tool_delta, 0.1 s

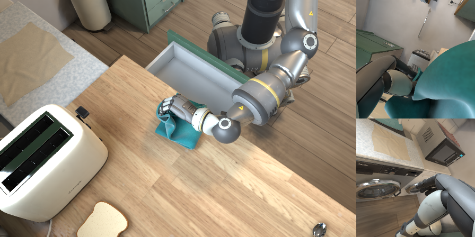R -158 581 932, -1 100 0, -100 -1 -9, 81, tips 13 -10 103, 18 89 104, 3 89 105, -11 90 102, -24 88 86. L -60 735 383, -69 71 14, 47 59 -66, 0, tips 24 -41 103, 18 -51 107, 4 -39 102, -11 -40 102, -23 -42 92. Camera 1696, -3 90 43, 100 4 0

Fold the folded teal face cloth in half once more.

R500500500 L500499501502501510500t492485493i499518494m500499501r500500500l500500500
